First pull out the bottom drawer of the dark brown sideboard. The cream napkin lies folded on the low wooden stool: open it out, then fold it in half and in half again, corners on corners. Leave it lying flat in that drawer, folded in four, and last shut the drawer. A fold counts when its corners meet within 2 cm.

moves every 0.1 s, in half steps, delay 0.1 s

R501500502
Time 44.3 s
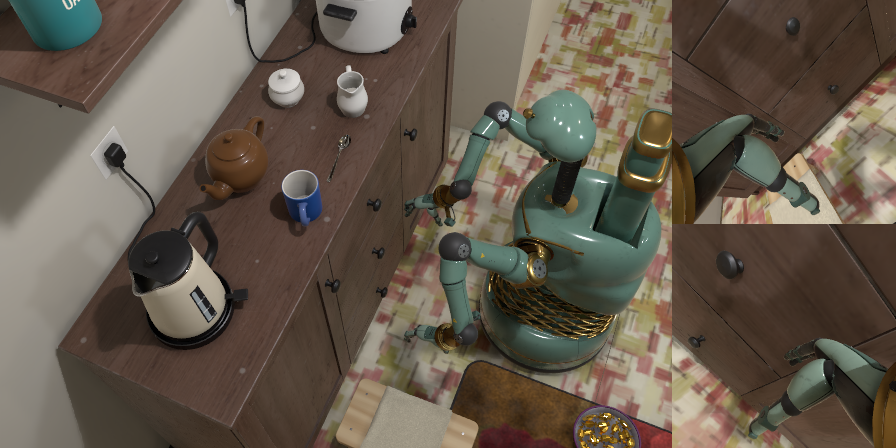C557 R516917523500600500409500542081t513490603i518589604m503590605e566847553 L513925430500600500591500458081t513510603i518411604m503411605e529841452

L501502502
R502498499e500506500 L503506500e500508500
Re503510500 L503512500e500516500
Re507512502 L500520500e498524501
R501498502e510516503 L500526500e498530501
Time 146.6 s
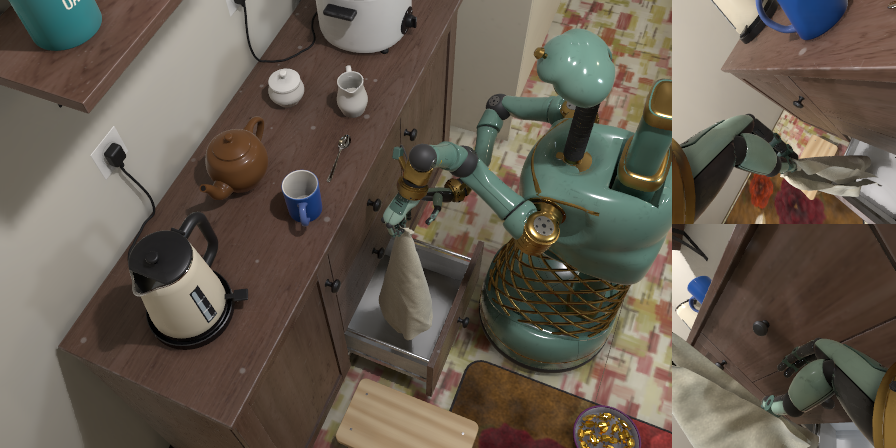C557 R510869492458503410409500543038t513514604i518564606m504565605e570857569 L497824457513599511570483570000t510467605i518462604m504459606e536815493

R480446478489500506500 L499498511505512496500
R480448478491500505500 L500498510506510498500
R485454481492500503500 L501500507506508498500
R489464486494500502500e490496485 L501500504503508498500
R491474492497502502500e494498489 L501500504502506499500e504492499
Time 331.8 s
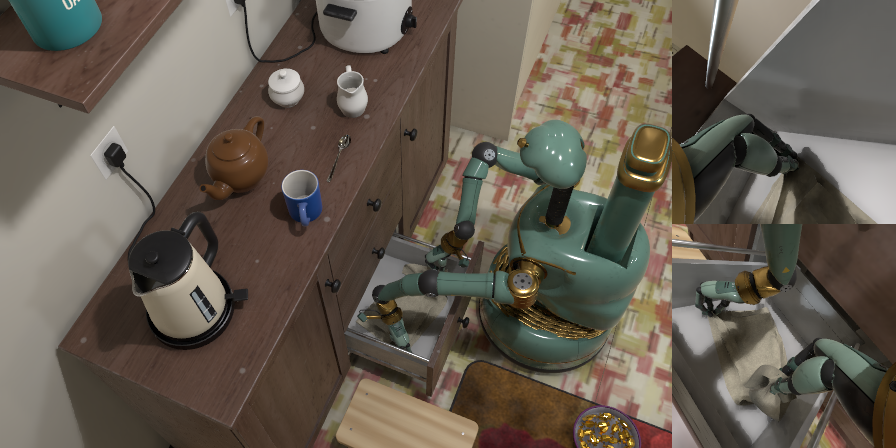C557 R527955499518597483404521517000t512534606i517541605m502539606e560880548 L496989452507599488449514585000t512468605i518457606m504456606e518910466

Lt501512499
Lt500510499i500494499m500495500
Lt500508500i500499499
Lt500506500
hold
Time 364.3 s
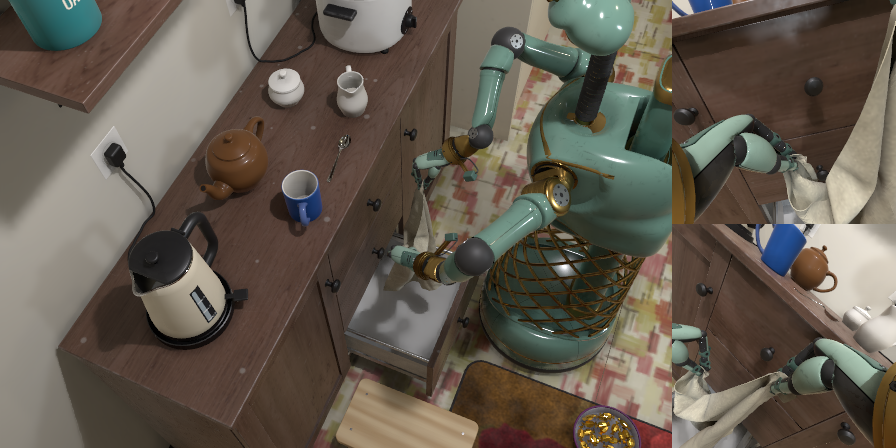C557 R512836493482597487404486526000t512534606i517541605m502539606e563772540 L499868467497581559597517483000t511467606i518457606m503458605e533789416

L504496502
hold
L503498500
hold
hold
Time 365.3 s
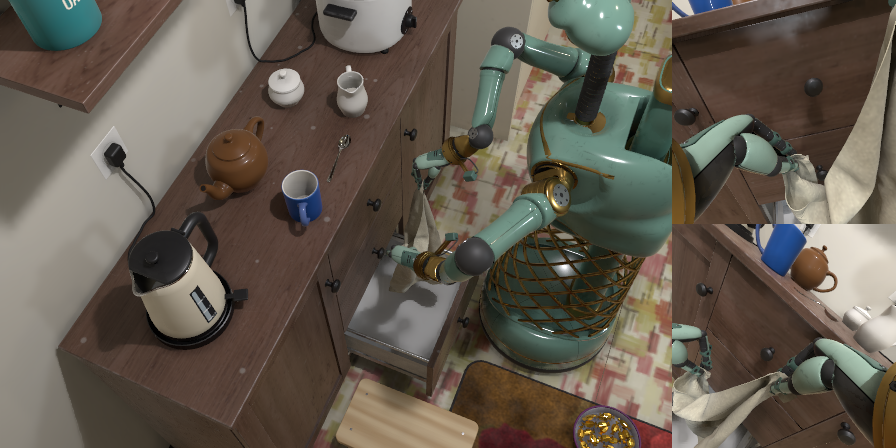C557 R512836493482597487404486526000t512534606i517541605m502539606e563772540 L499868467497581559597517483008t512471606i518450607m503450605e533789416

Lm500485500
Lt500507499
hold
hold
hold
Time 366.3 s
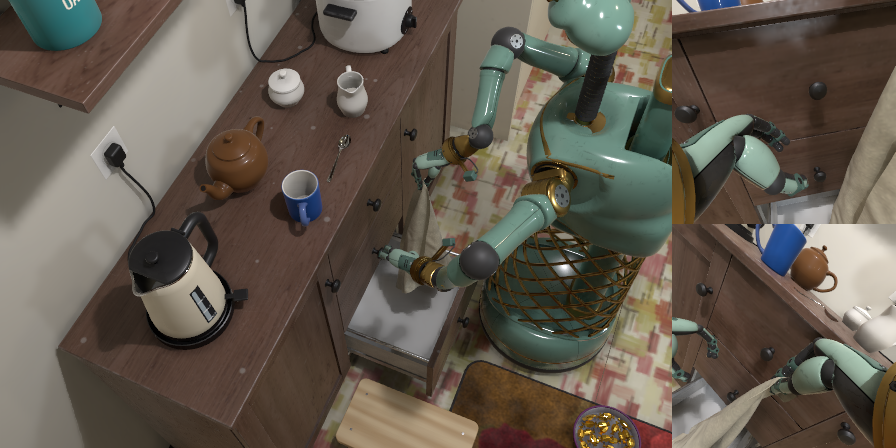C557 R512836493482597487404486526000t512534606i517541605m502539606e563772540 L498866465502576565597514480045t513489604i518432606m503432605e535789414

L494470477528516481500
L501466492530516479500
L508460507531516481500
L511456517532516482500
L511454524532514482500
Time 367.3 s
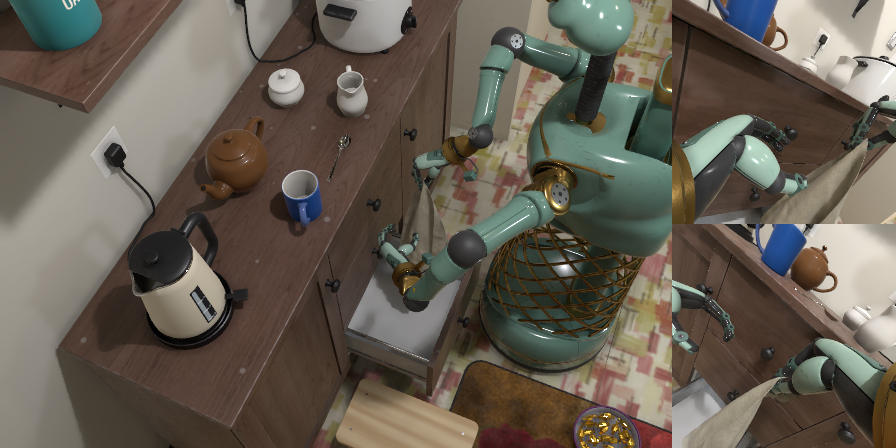C557 R512836493482597487404486526000t512534606i517541605m502539606e563772540 L500846467540529587591500459045t513489604i518432606m503432605e530788420

L504492505
hold
hold
L503498500
hold
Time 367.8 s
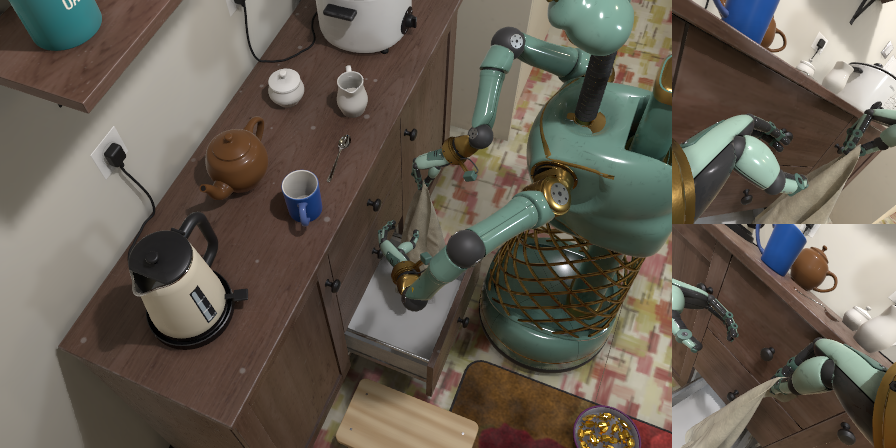C557 R512836493482597487404486526000t512534606i517541605m502539606e563772540 L500844468541526587591500457045t513489604i518432606m503432605e529788420

hold
hold
hold
hold
hold
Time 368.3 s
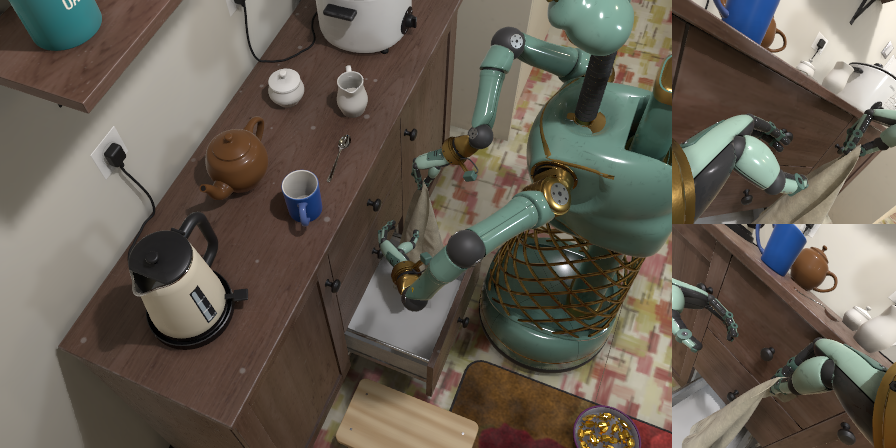C557 R512836493482597487404486526000t512534606i517541605m502539606e563772540 L500844468541526587591500458045t513489604i518432606m503432605e529788420

hold
hold
hold
hold
hold
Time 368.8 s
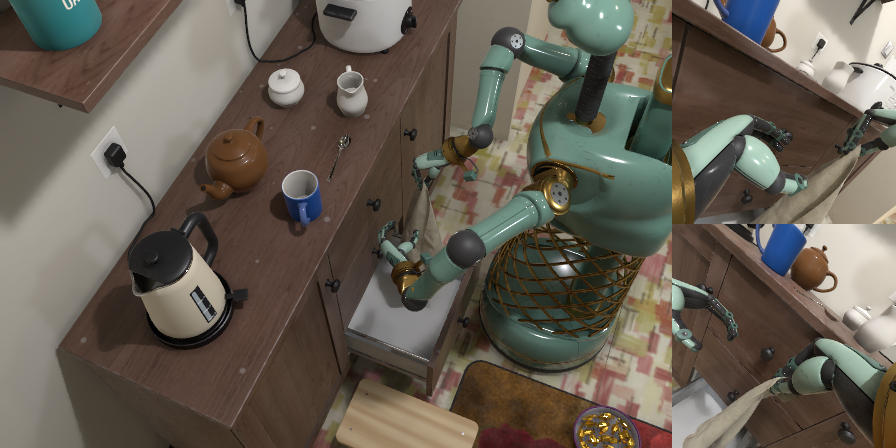C557 R512836493482597487404486526000t512534606i517541605m502539606e563772540 L500844468541526587591500458045t513489604i518432606m503432605e529788420

hold
hold
hold
hold
hold
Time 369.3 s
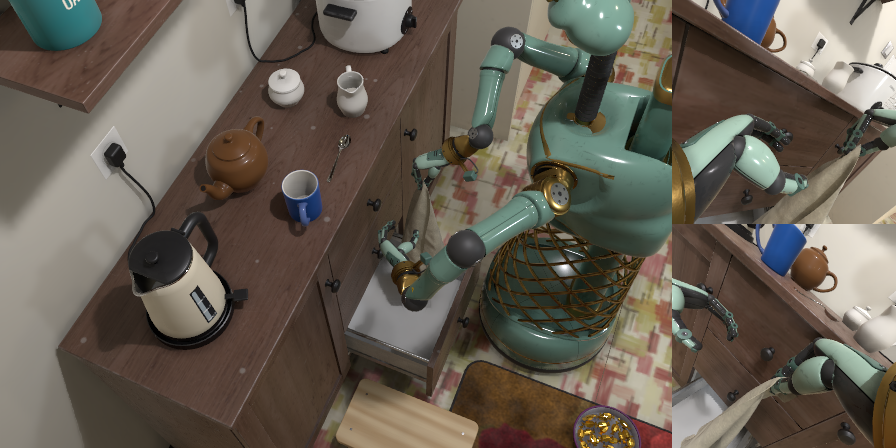C557 R512836493482597487404486526000t512534606i517541605m502539606e563772540 L500844468541526587591500458045t513489604i518432606m503432605e529788420

hold
hold
hold
hold
hold
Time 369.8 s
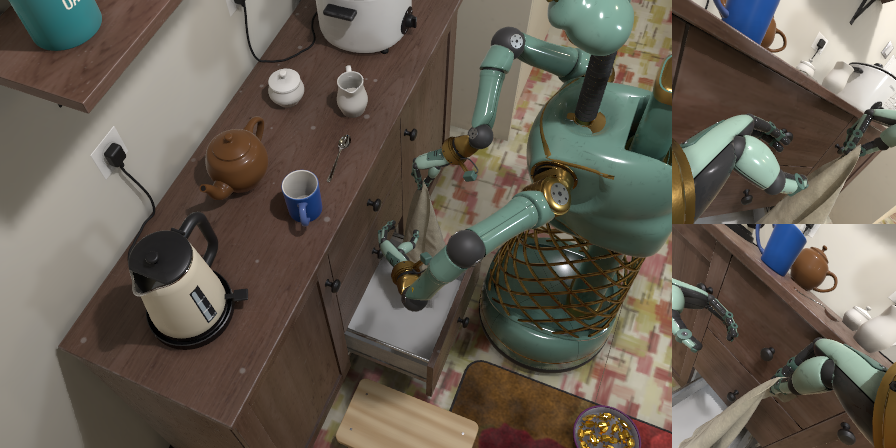C557 R512836493482597487404486526000t512534606i517541605m502539606e563772540 L500844468541526587591500458045t513489604i518432606m503432605e529788420

hold
hold
hold
hold
hold
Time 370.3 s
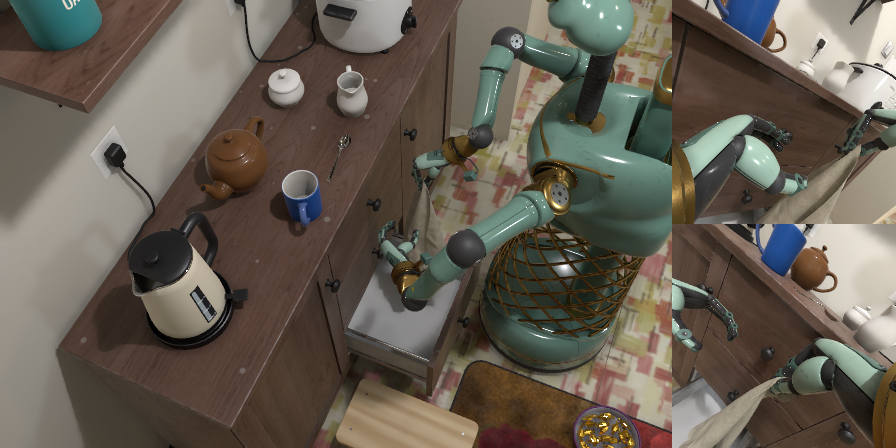C557 R512836493482597487404486526000t512534606i517541605m502539606e563772540 L500844468541526587591500458045t513489604i518432606m503432605e529788420

hold
hold
hold
hold
hold
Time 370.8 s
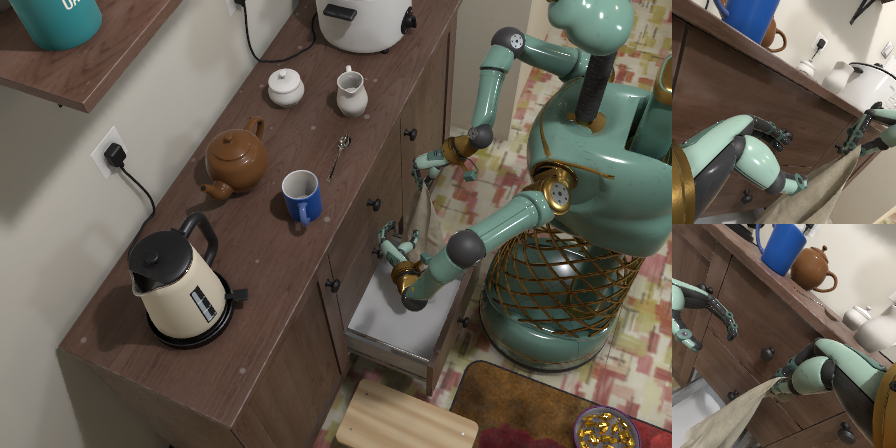C557 R512836493482597487404486526000t512534606i517541605m502539606e563772540 L500844468541526587591500458045t513489604i518432606m503432605e529788420

hold
hold
hold
hold
hold
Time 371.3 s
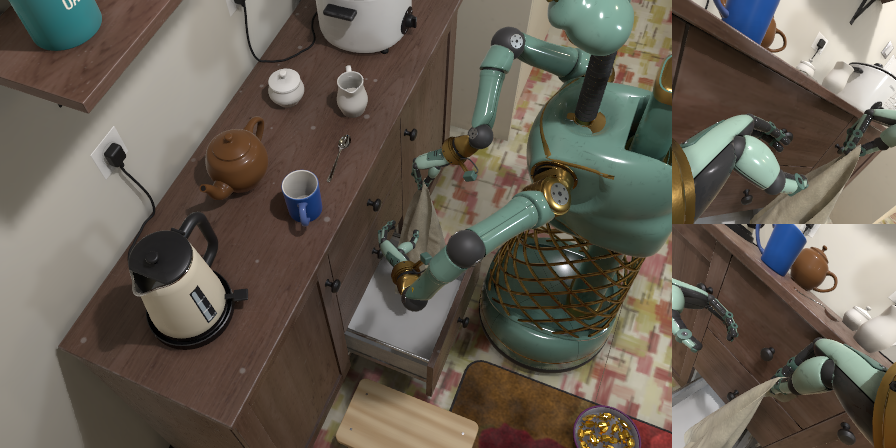C557 R512836493482597487404486526000t512534606i517541605m502539606e563772540 L500844468541526587591500458045t513489604i518432606m503432605e529788420

hold
hold
hold
hold
hold
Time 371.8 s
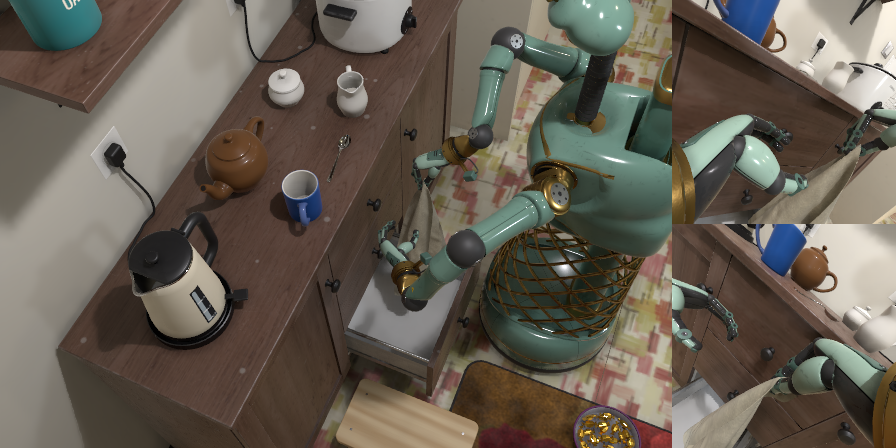C557 R512836493482597487404486526000t512534606i517541605m502539606e563772540 L500844468541526587591500458045t513489604i518432606m503432605e529788420

hold
hold
hold
hold
hold
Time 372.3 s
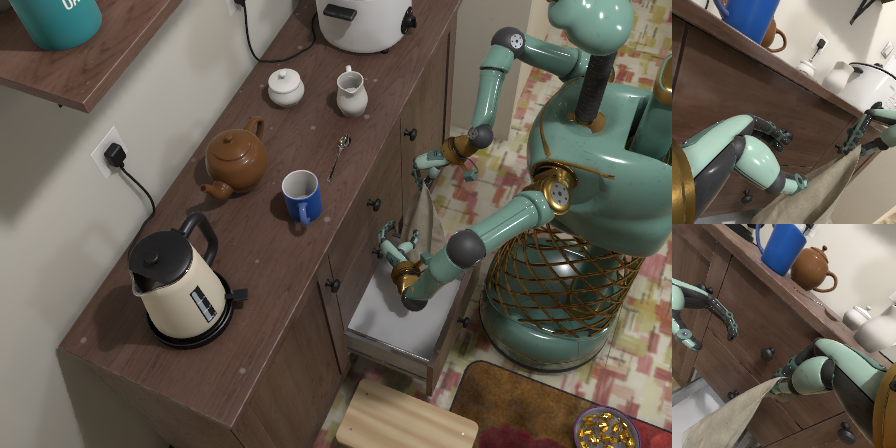C557 R512836493482597487404486526000t512534606i517541605m502539606e563772540 L500844468541526587591500458045t513489604i518432606m503432605e529788420

hold
hold
hold
hold
hold
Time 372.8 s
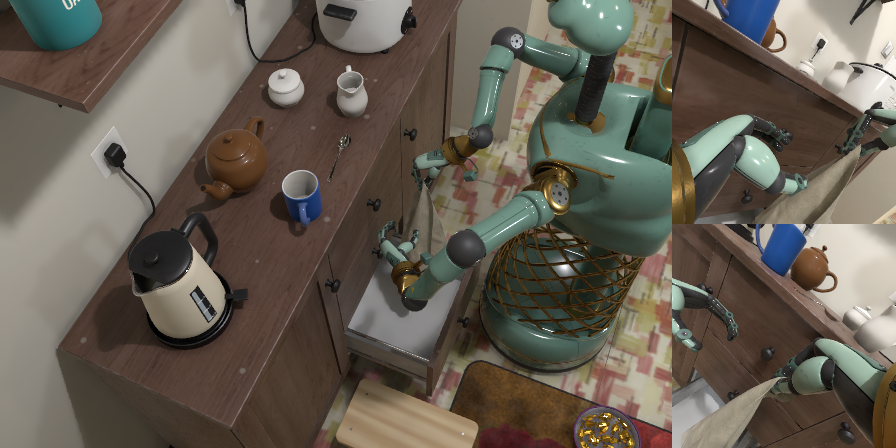C557 R512836493482597487404486526000t512534606i517541605m502539606e563772540 L500844468541526587591500458045t513489604i518432606m503432605e529788420

hold
hold
hold
hold
hold
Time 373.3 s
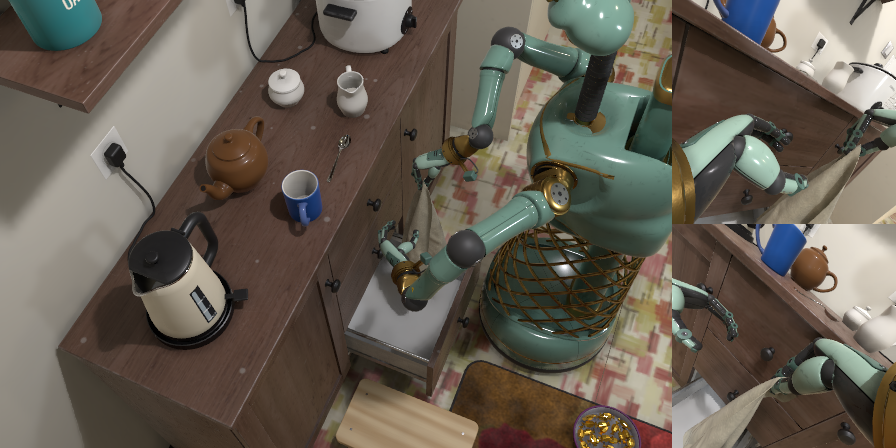C557 R512836493482597487404486526000t512534606i517541605m502539606e563772540 L500844468541526587591500458045t513489604i518432606m503432605e529788420

hold
hold
hold
hold
hold
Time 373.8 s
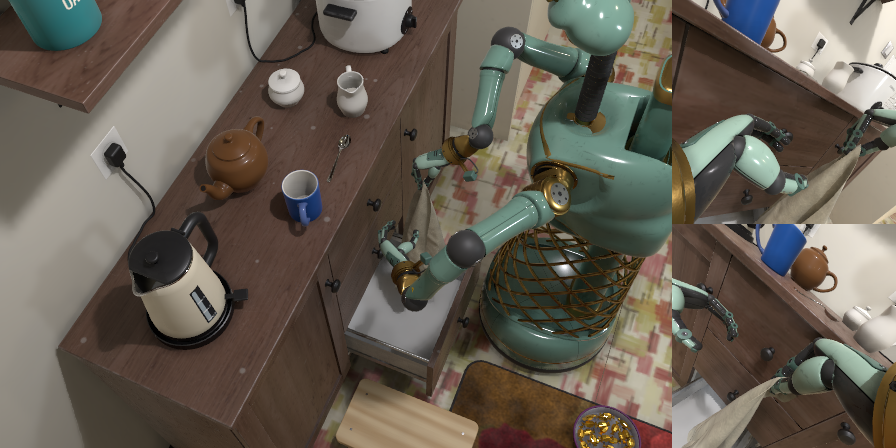C557 R512836493482597487404486526000t512534606i517541605m502539606e563772540 L500844468541526587591500458045t513489604i518432606m503432605e529788420

hold
hold
hold
hold
hold
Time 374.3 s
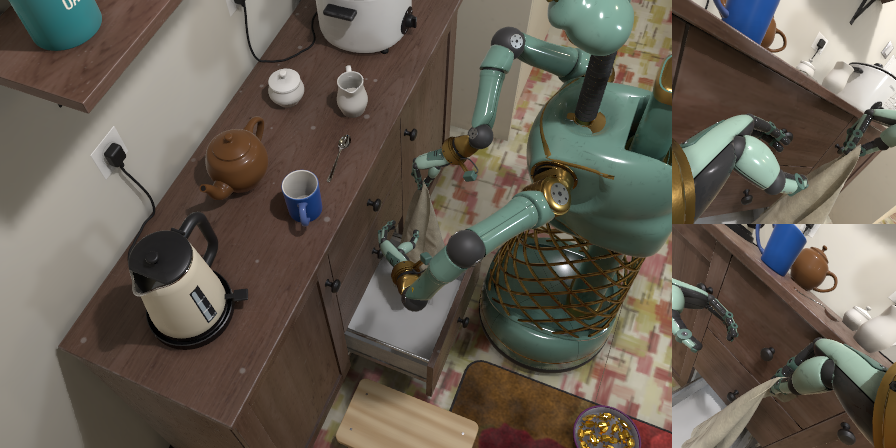C557 R512836493482597487404486526000t512534606i517541605m502539606e563772540 L500844468541526587591500458045t513489604i518432606m503432605e529788420

hold
hold
hold
hold
hold
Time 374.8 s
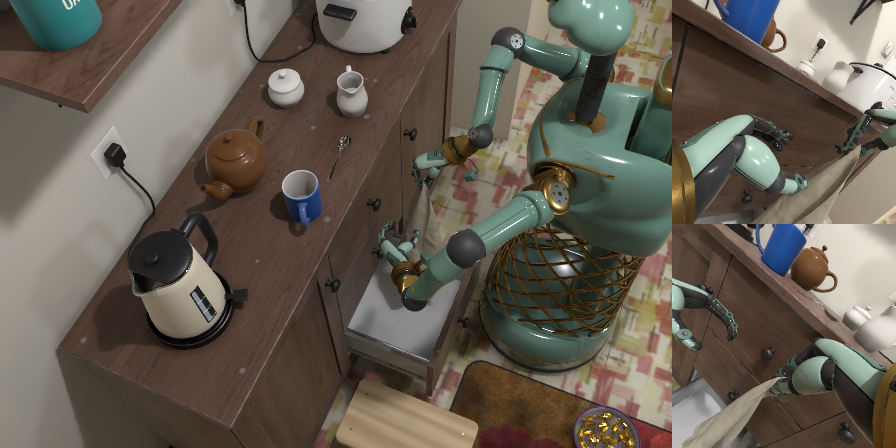C557 R512836493482597487404486526000t512534606i517541605m502539606e563772540 L500844468541526587591500458045t513489604i518432606m503432605e529788420

hold
hold
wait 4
L503500500t500498500i500501500m500501500
R502494503501500504500 L505512496t500497500
R502486503499498508500 L507530489498496501500t500493500i499504500m500502500
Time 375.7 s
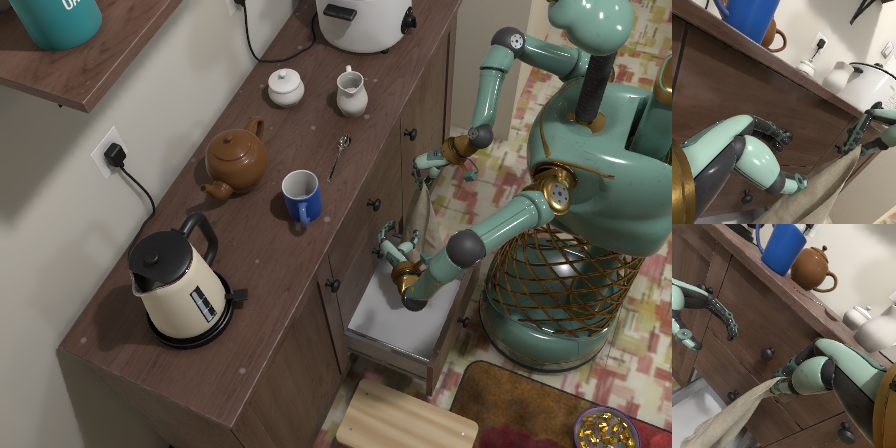C557 R512836493482597487404486526000t512534606i517541605m502539606e563772540 L500844468541526587591500458045t513489604i518432606m503432605e529789420

R504476502497496512500 L506546482497494502500t500499500i500501500m500501500e501542489
R504466502498496517500 L507558477497494502500t500495499i500504499m500503499
R502458503499496521500 L509564475497492502500t500499500i500502500m500503500
R504452505497494525500 L508564478494492502500t500497500i500503500m500501500
R504450505497492525500 L509564483494492502500t500501500i500501500m500502500
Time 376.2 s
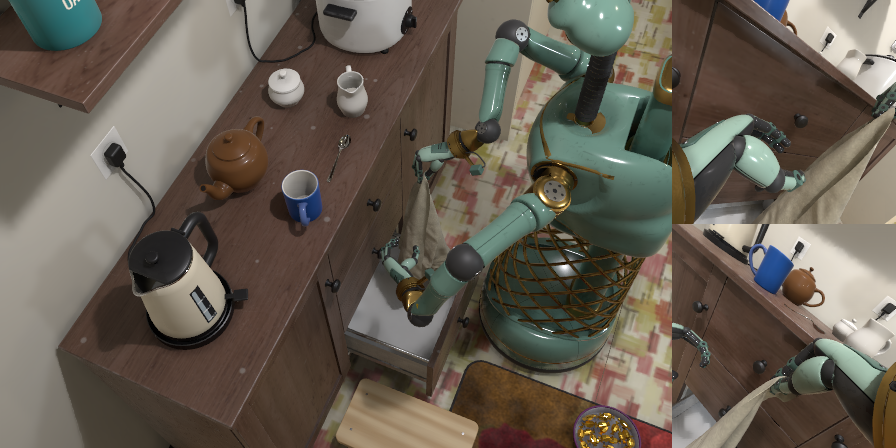C557 R512829494470594485406474523000t512534606i517541605m502539606e566768542 L501858463537527589592500462035t513484604i518436605m503435605e529800419

R504450505497494525500 L513566487496492501500t500501500m500501500
R504450505497494525500 L515568493497490500500i500499500
R504452505497492525500 L516568498497490500500
R502452506495494527500 L517568502498490501500
R502452506497494525500 L517566505498490501500
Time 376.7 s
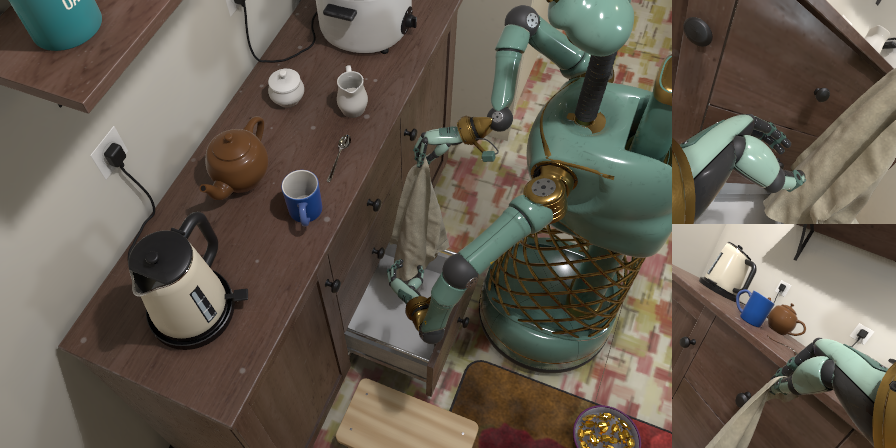C557 R512815495450584480414452518000t512534606i517541605m502539606e571763546 L504876460529530591595500469035t513484604i518437605m503437605e528816423

R502458503497494522500 L517556505497490500500
R502464503498496520500e501500512 L515544503497492500500
R502474503498496514500 L511532504
R502482503497498510500 L508520504500498500500
R503492500499498506500 L504508502500498500500
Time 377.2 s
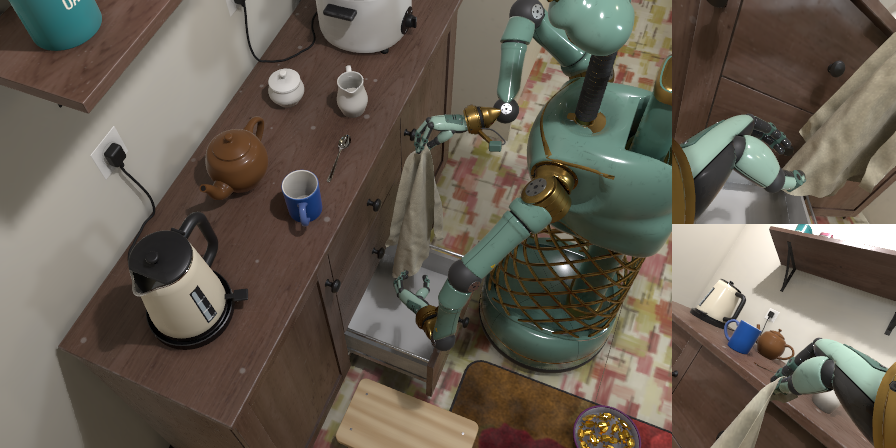C557 R511804495436572475424437515000t512534606i517541605m502539606e573761549 L507890461523530593597500476035t513484604i518437605m503437605e532830428

R503498500
hold
hold
hold
hold
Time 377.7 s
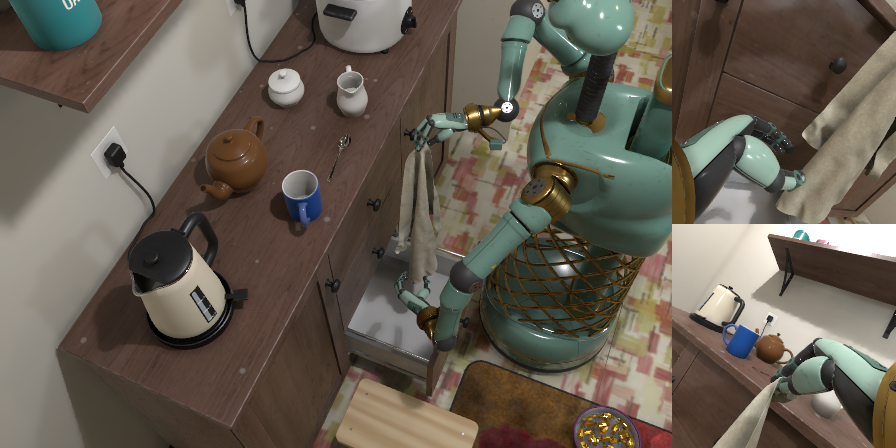C557 R511803496434571475425435515000t512534606i517541605m502539606e573761550 L507892461522530593597500477035t513484604i518437605m503437605e533831428

hold
hold
R504500502
hold
hold
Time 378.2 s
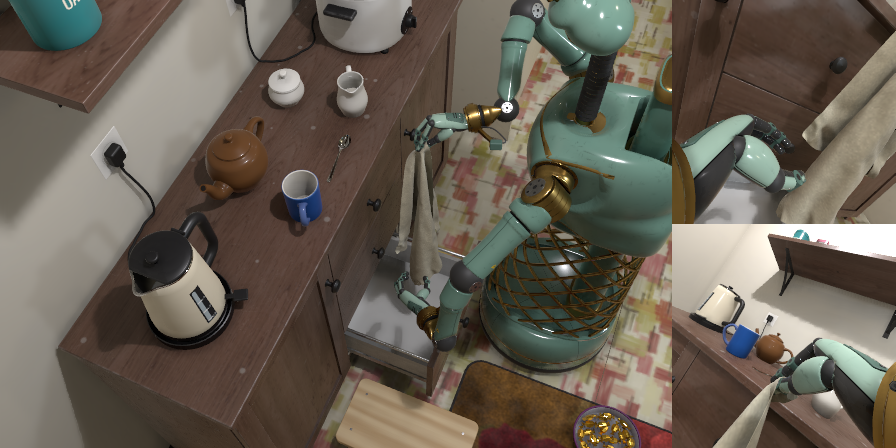C557 R511803496434571475425436515000t512534606i517541605m502539606e573761550 L507892461522530593597500477035t513484604i518437605m503437605e533831428

hold
hold
hold
hold
hold
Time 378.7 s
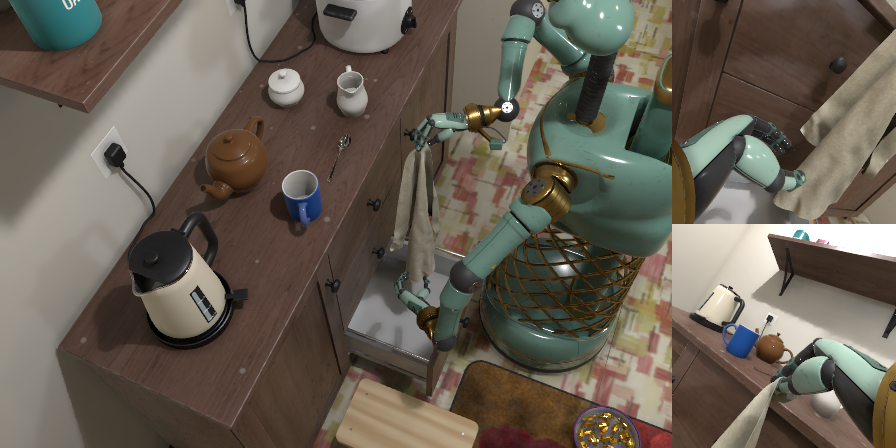C557 R511803496434571475425436515000t512534606i517541605m502539606e573761550 L507892461522530593597500477035t513484604i518437605m503437605e533831428

hold
hold
hold
hold
hold
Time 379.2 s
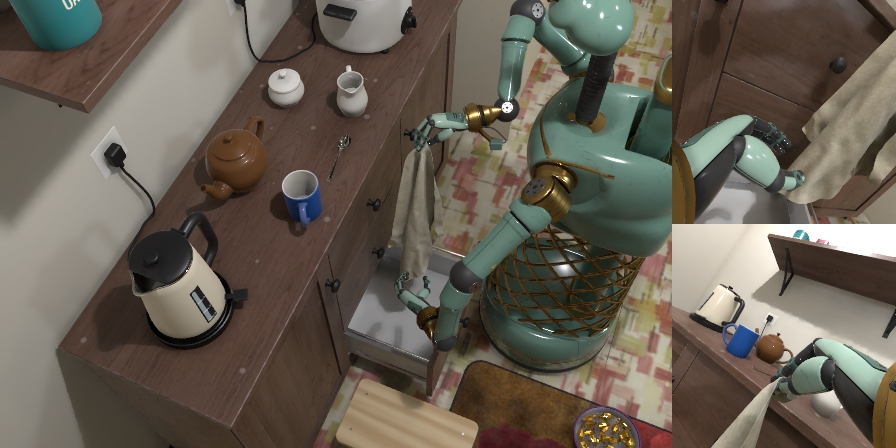C557 R511803496434571475425436515000t512534606i517541605m502539606e573761550 L507892461522530593597500477035t513484604i518437605m503437605e533831428

hold
hold
hold
hold
hold
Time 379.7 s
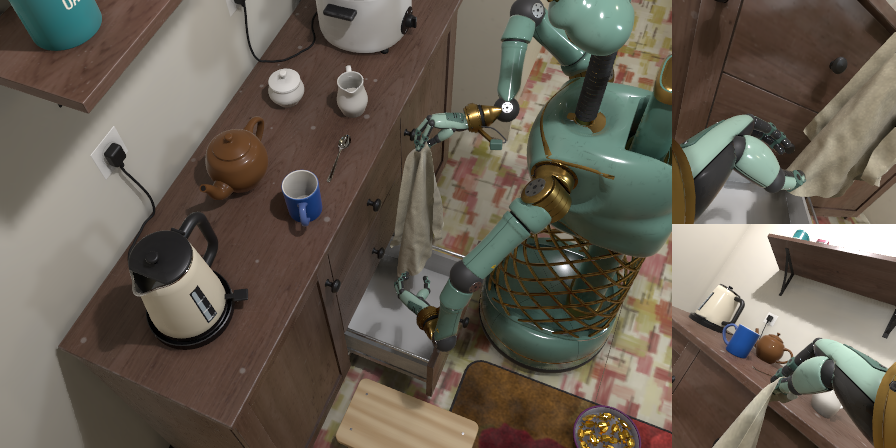C557 R511803496434571475425436515000t512534606i517541605m502539606e573761550 L507892461522530593597500477035t513484604i518437605m503437605e533831428

hold
hold
hold
hold
hold
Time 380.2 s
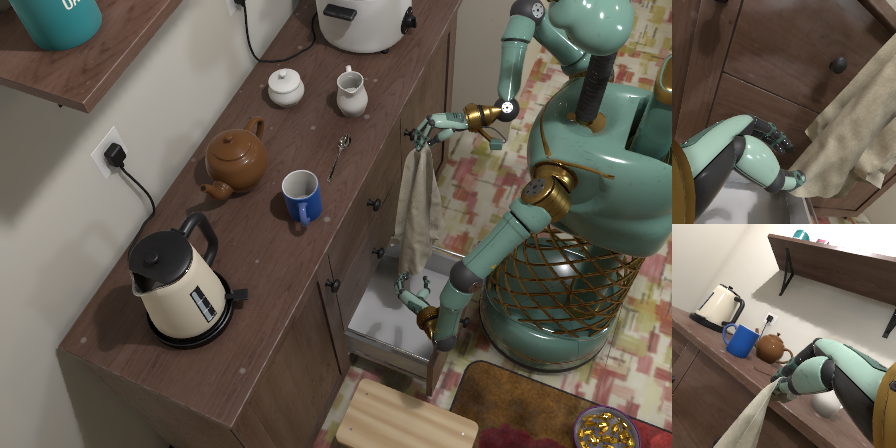C557 R511803496434571475425436515000t512534606i517541605m502539606e573761550 L507892461522530593597500477035t513484604i518437605m503437605e533831428

hold
hold
hold
hold
hold
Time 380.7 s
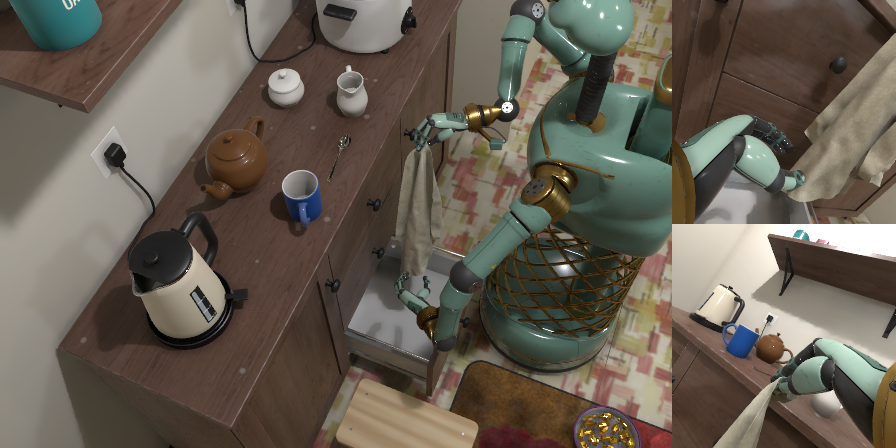C557 R511803496434571475425436515000t512534606i517541605m502539606e573761550 L507892461522530593597500477035t513484604i518437605m503437605e533831428

hold
hold
hold
hold
hold
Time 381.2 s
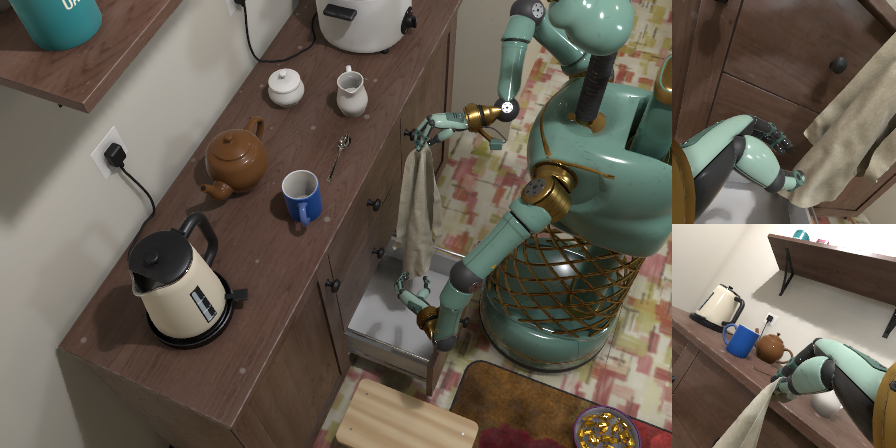C557 R511803496434571475425436515000t512534606i517541605m502539606e573761550 L507892461522530593597500477035t513484604i518437605m503437605e533831428

hold
hold
hold
hold
hold
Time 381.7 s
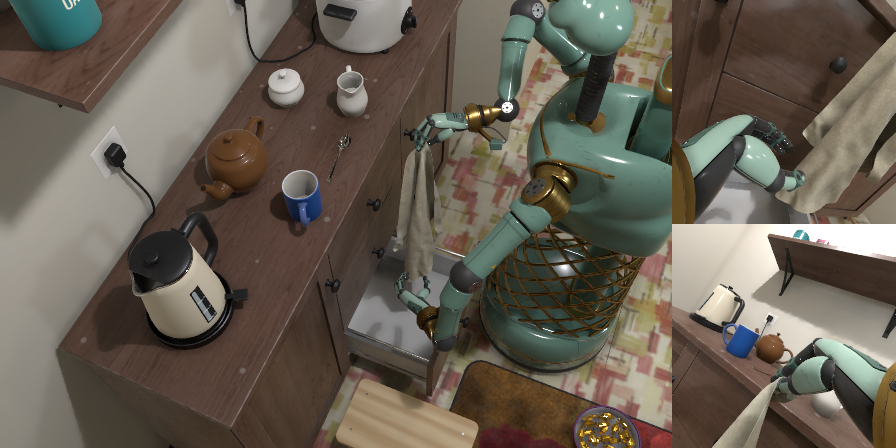C557 R511803496434571475425436515000t512534606i517541605m502539606e573761550 L507892461522530593597500477035t513484604i518437605m503437605e533831428

hold
hold
hold
hold
hold
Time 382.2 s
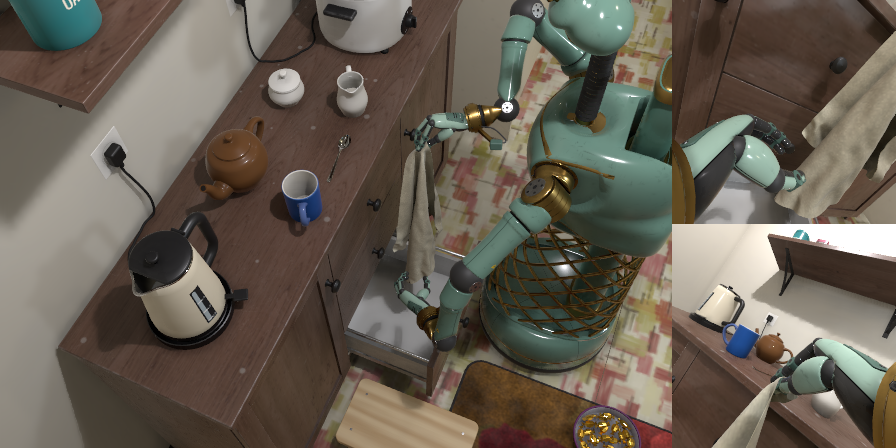C557 R511803496434571475425436515000t512534606i517541605m502539606e573761550 L507892461522530593597500477035t513484604i518437605m503437605e533831428

hold
hold
hold
hold
hold
